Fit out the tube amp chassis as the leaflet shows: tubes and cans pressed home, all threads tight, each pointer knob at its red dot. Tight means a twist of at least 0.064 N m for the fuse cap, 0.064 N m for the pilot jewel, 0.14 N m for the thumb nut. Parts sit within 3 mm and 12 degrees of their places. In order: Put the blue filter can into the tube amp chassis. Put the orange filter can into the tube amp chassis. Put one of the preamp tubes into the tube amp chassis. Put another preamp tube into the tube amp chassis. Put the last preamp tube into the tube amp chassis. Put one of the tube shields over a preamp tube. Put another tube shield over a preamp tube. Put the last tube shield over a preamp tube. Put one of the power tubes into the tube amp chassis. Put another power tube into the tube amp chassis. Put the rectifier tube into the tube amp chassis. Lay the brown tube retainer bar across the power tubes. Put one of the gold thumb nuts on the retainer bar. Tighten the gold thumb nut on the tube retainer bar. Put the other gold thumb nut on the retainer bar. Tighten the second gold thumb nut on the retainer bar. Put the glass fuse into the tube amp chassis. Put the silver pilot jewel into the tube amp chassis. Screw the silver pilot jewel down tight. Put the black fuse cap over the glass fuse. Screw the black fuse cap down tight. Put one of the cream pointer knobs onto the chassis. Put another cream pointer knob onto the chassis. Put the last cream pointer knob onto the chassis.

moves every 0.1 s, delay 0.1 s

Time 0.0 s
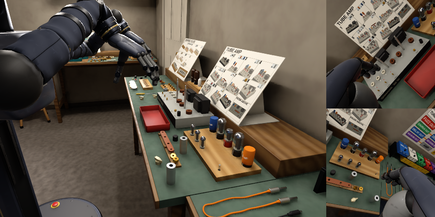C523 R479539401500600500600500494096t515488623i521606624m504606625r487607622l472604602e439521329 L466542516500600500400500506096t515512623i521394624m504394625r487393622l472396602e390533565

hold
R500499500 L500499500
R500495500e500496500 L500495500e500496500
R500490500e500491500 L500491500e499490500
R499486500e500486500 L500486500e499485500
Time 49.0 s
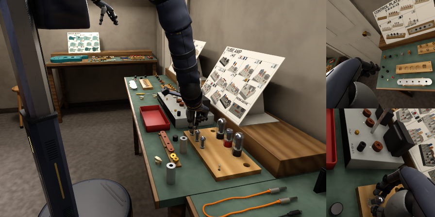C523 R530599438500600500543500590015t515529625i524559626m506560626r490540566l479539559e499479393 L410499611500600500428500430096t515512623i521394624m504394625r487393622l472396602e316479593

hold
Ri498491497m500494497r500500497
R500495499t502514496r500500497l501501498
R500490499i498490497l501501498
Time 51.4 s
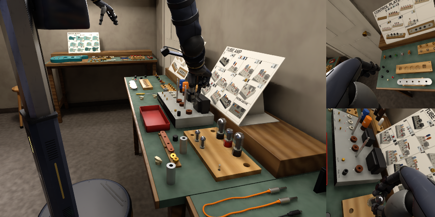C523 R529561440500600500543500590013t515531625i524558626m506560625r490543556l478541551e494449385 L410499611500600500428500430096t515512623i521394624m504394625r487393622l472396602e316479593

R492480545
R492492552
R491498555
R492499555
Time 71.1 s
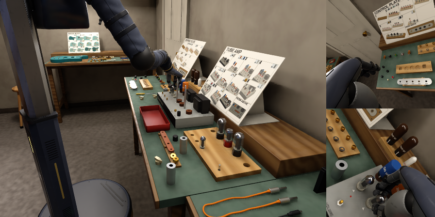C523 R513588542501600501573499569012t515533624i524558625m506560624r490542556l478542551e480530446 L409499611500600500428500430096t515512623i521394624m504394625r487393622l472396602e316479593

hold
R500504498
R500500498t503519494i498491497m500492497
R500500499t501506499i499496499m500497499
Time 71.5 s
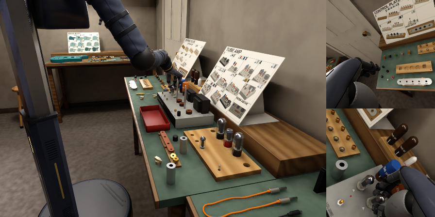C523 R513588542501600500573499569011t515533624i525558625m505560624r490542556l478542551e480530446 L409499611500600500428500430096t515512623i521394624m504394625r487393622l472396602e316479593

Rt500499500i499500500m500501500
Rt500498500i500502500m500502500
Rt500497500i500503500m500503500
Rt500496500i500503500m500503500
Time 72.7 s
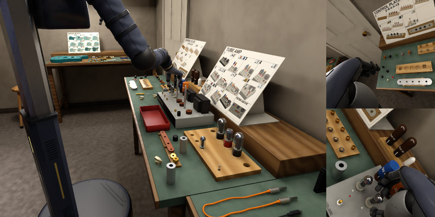C523 R513585541500600500573500569031t515524624i524570625m506570626r490541564l478540558e481530445 L410499611500600500428500430096t515512623i521394624m504394625r487393622l472396602e316479593

R499478500r500500501
R500487500r500499501
hold
R500500500
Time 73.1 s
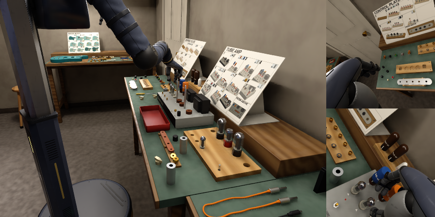C523 R513578541500600500573500569031t515524624i524570625m506570626r490541566l478539559e483529444 L410499611500600500428500430096t515512623i521394624m504394625r487393622l472396602e316479593

R500500500
R500497500
R500486500e506496499
R500473499e510493497
R501462492
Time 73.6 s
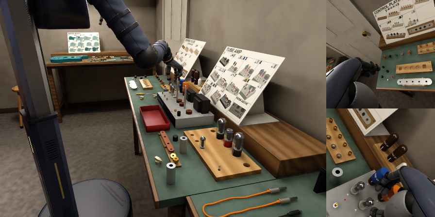C523 R513575541500600500573500569031t515524624i524570625m506569626r490540566l478539559e484528444 L410499611500600500428500430096t515512623i521394624m504394625r487393622l472396602e316479593

R504458481499499500500
R507469465498498499500
R508485450498498498500
R509498443498498498500
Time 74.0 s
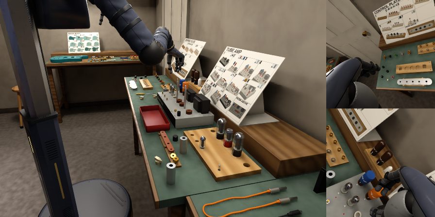C523 R515560534501600499572500570031t515524624i524570625m506569626r490540566l478539559e489524437 L410499611500600500428500430096t515512623i521394624m504394625r487393622l472396602e316479593

R510504443497497498500
R510507445497497498500
R509507446497498498500
R509507446498498498500e501462449
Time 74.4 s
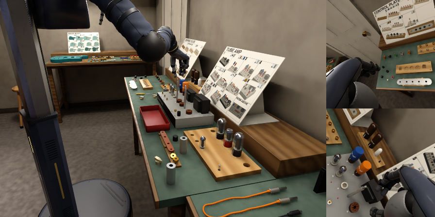C523 R519561509505600496569500572031t515524624i524570625m506569626r490540566l478539559e490516413 L410499611500600500428500430096t515512623i521394624m504394625r487393622l472396602e316479593

R510507445498497498500m500501500
R510507444497497498500
R510507444497498498500
R511506444498498498500
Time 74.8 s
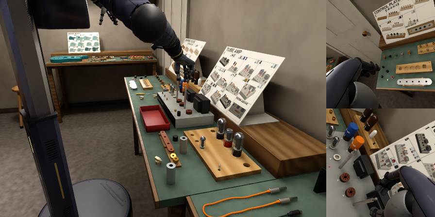C523 R523564486509599492566500575031t515524624i524570625m506570626r490540566l478539559e490498393 L410499611500600500428500430096t515512623i521394624m504394625r487393622l472396602e316479593

R511506445498498497500
R509506449498498497500e520427499
R507507452498498498500e527429516
R508507451497498499500e520444518 Le498498500
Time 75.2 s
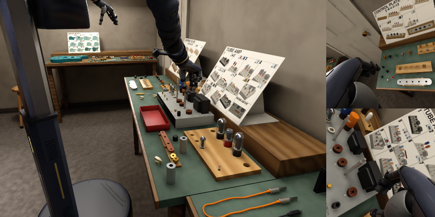C523 R528566462513599490564499577031t515524624i524570625m506570626r490540566l478539559e494470385 L410499611500600500428500430096t515512623i521394624m504394625r487393622l472396602e316479593

R509508447498498498500e508464511
R511506444498498497500
R508506442498498498500
R508510445498498498500
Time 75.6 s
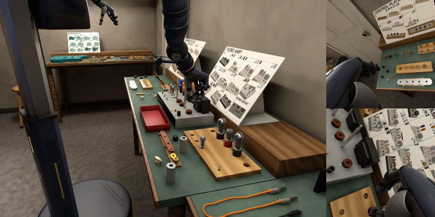C523 R532569440517598488561499579031t515524624i524570625m506570626r490540566l478539559e499452390 L410499611500600500428500430096t515512623i521394624m504394625r487393622l472396602e316479593

R507516449498498498500t500499500
R506526460498498499500
R505536472499499499500
R503538484499499499500
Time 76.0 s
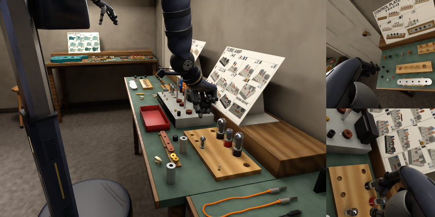C523 R536576419520597486558500581032t515523624i524570625m506570626r490540566l478539559e497453388 L410499611500600500428500430096t515512623i521394624m504394625r487393622l472396602e316478593

R500532493
R500520498
R500508500
hold
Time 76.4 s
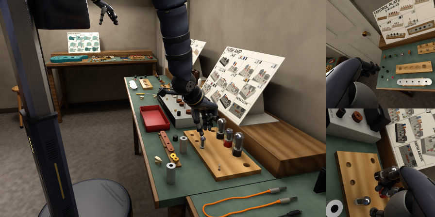C523 R536590414521597485558500582032t515523624i524570625m506570626r490540566l478539559e495467386 L410499611500600500428500430096t515512623i521394624m504394625r487393622l472396602e316478593

hold
R497508500
R495518500
R496523500
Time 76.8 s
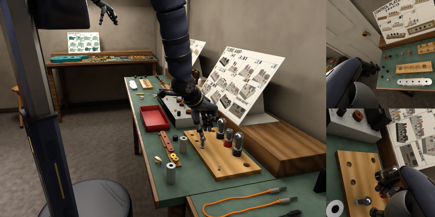C523 R536591415521597485558500582032t515523624i524570625m506570626r490540566l478539559e495469386 L410499611500600500428500430096t515512623i521394624m504394625r487393622l472396602e316478593

R500520500
R500512500
hold
hold
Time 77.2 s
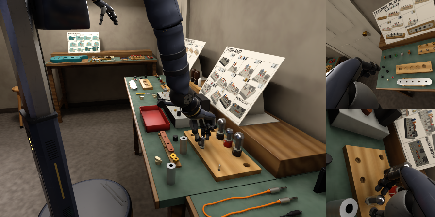C523 R535599415521597485558500582032t515523624i524570625m506570626r490540566l478539559e493477386 L410499611500600500428500430096t515512623i521394624m504394625r487393622l472396602e316479593

Rt500504500i500496500m500495500
Rt500505500i500495500m500494500
Ri500495500m500494500
Rt500504500i500495500m500494500
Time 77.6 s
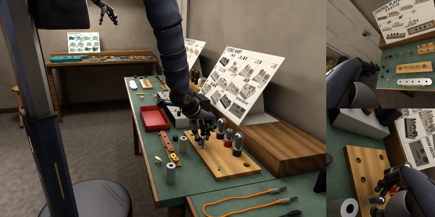C523 R535599415521597485558500582026t515526624i524567625m506567626r490540566l478539559e493477386 L410499611500600500428500430096t515512623i521394624m504394625r487393622l472396602e316479593

Rt500504500i500495500m500494500
Ri500495500m500494500
Rt500499500i500495500m500499499
Ri500495500
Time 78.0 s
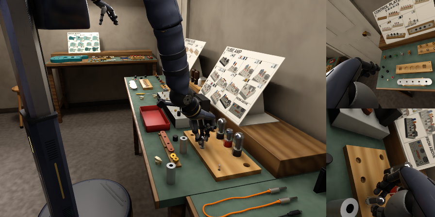C523 R535599415521597485558500582017t515529624i524561625m506561626r490540566l478539559e493477386 L410499611500600500428500430096t515512623i521394624m504394625r487393622l472396602e316479593

Rt500501500i500498500m500498499
Rt501509498i499498499m500495499
Rt501515496i499496498m500492498r500500497l501500497
hold
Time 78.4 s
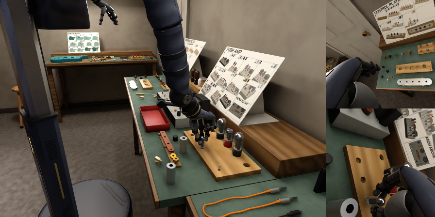C523 R535599415521597485558500582016t515528625i524559626m506560625r490540566l478539559e493477386 L410499611500600500428500430096t515512623i521394624m504394625r487393622l472396602e316479593

Ri499494498r500500497
Rm499492497r500500497l501500498
R500495500t500513497l501500498
R500490500m499492496r500500497l500500498
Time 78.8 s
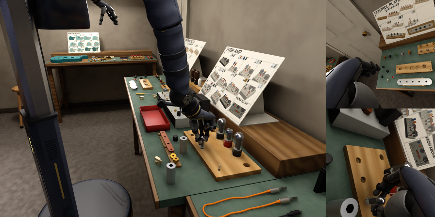C523 R535599415521597485558500582014t516530624i524559625m507559626r490540562l479540556e493477386 L410499611500600500428500430096t515512623i521394624m504394625r487393622l472396602e316479593

R500487500t501514496r500501497l500500498
R500487500i499494498l500500498
R500491500t501515496r500501497l500501498
R500496500m500491497l500501498
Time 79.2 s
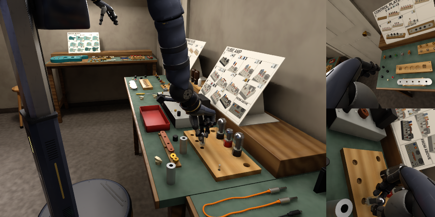C523 R535594415521597485558500582013t516530624i524558625m506559625r490541559l479540553e494472385 L410499611500600500428500430096t515512623i521394624m504394625r487393622l472396602e316479593

Rm500491496r500501498
Rt500515495l500501499
R500498500t500516495i499493498r500501499
R500486502r499501499
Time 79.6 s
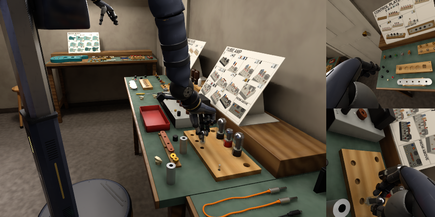C523 R535593415521597485558500582013t516530624i524558625m507559626r490542557l478541551e494471385 L410499611500600500428500430096t515512623i521394624m504394625r487393622l472396602e316479593

R500472505m499490496
R498461514t500517494i498493497m499490495
R495457526r500501500
R493464539
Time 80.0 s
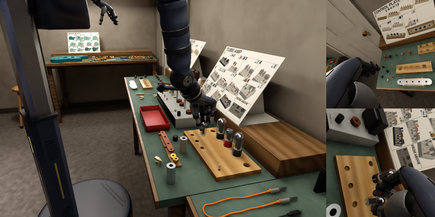C523 R535583417521597485558500582013t516531624i524558625m507559626r489542556l478541551e496460387 L410499611500600500428500430096t515512623i521394624m504394625r487393622l472396602e316479593

R492474548501501500500
R492481553
R492484554
R491485554
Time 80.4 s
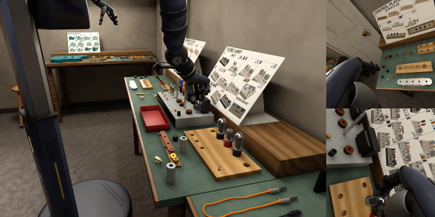C523 R532570437521597485559499581013t516531624i524558625m507559625r490543556l478541551e498452389 L410499611500600500428500430096t515512623i521394624m504394625r487393622l472396602e316479593

R490485553
R490484553
R491484554
R491484554
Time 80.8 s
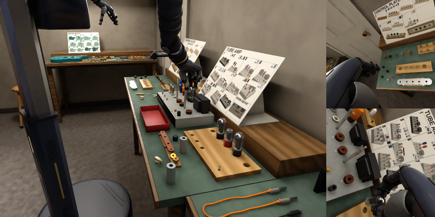C523 R528564460521597485559500581013t516531624i524558625m507559625r490543556l478541551e497462388 L410499611500600500428500430096t515512623i521394624m504394625r487393622l472396602e316479593

R491485553500500500500
R491485553
R491485554
R491485555
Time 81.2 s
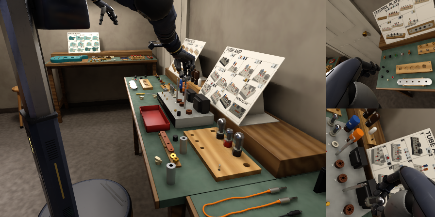C523 R524557482521597485559500581013t516531624i524558625m507559625r490543556l478541551e494490391 L410499611500600500428500430096t515512623i521394624m504394625r487393622l472396602e316479593

R491485555
R491484554
R491484554
R492488554
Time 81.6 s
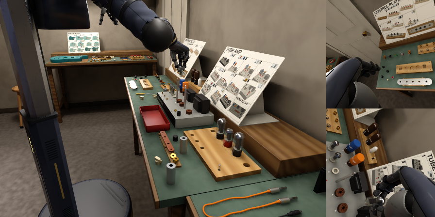C523 R520550506521597485559500581013t516531624i524558625m507559625r490543556l478541551e495510413 L410499611500600500428500430096t515512623i521394624m504394625r487393622l472396602e316479593

R492496552500501499500
R494514541
R496532528t500516495i499494498m499489495
R498542513
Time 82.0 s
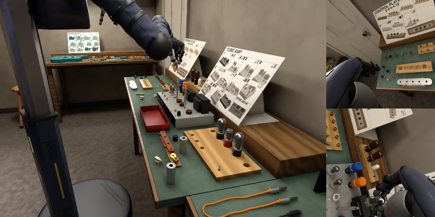C523 R516549527521597485560500580013t516531624i524558625m507559625r490543556l478541551e494519436 L410499611500600500428500430096t515512623i521394624m504394625r487393622l472396602e316479593

R499546503
R500547498
R500546498
R500542499e491506499
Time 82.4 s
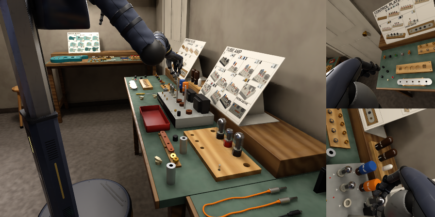C523 R516568531521596484560500580013t516531624i524558625m506559625r490543556l478541551e489525438 L410499611500600500428500430096t515512623i521394624m504394625r487393622l472396602e316479593

R500535499
R500520500
hold
hold
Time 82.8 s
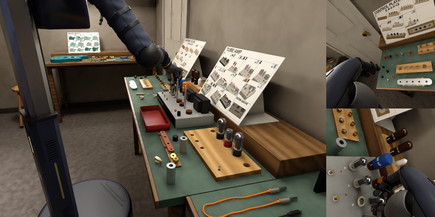C523 R516583531521596485560500580013t516531624i524558625m506559625r490543556l478541551e485527438 L410499611500600500428500430096t515512623i521394624m504394625r487393622l472396602e316478593

hold
hold
hold
R499505501
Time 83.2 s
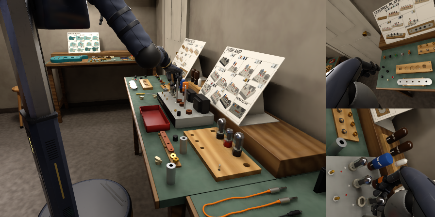C523 R516583531521597485560499580013t516531624i524558625m506559625r490543556l478541551e485527438 L410499611500600500428500430096t515512623i521394624m504394625r487393622l472396602e316478593

R498509501
R498509501
R499507501
R500507500t499516495i499495498m499488494
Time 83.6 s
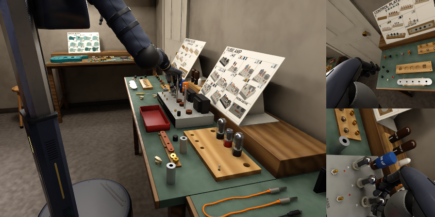C523 R515586531521597485560499580013t516531624i524558625m506559625r490543556l478541551e484528439 L410499611500600500428500430096t515512623i521394624m504394625r487393622l472396602e316478593

R500507499
hold
hold
hold
R500510499t500519494i498494499m500487494
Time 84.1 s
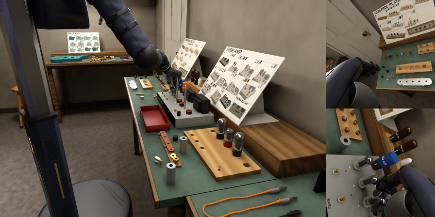C523 R515587531522596485560499580012t515531624i524557624m506559625r490543556l478541551e484528439 L409499611500600500428500430096t515512623i521394624m504394625r487393622l472396602e316478593

R500514499t501524492i498492498m500485493
R500514498499500501500m499485492
Rt503525491
hold
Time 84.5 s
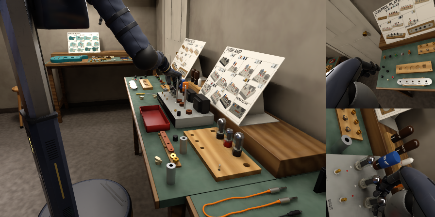C523 R515588532522597486560499580012t513530624i523556625m506559625r490543556l478541551e483528440 L409499611500600500428500430096t515512623i521394624m504394625r487393622l472396602e316478593

hold
R500504498
R500500498t504519494i499495498m501488494
R501500498t501506498i500498499m501495498
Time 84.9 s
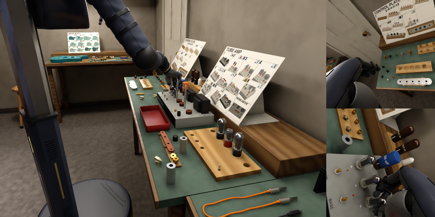C523 R515588532521597485559499580011t513531624i523556625m504559625r490543556l478541551e483528440 L409499611500600500428500430096t515512623i521394624m504394625r487393622l472396602e316478593

Rt500499500i500500499m500500499
Rt499498500i500502500m499502500
R500500499t499497500i500503500m499503500
Rt499496500i500504500m499503500
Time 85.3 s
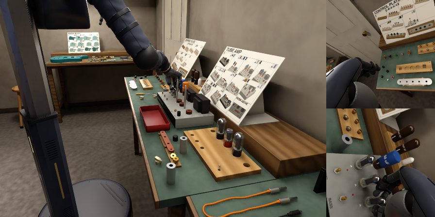C523 R515588531521597485559500580015t513529624i524558625m504561625r490543556l478541551e483528439 L410499611500600500428500430096t515512623i521394624m504394625r487393622l472396602e316478593

Rt501494500i500512500m501508500r500498503l500499501
Rt502496500i500512500m502507500r500497504l501498505
Ri500508500r500498507l500499504
Ri500502500m502502500l500499503
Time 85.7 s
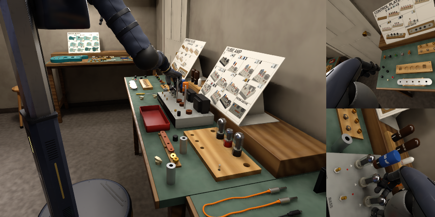C523 R515588531521597485560500580029t513524624i524568625m504568625r490541558l478540553e483528439 L410499611500600500428500430096t515512623i521394624m504394625r487393622l472396602e316478593

R500498500r500500504l500500502
R500490500
R500480500t501501501r500500502l501500502
R500476500r500500502
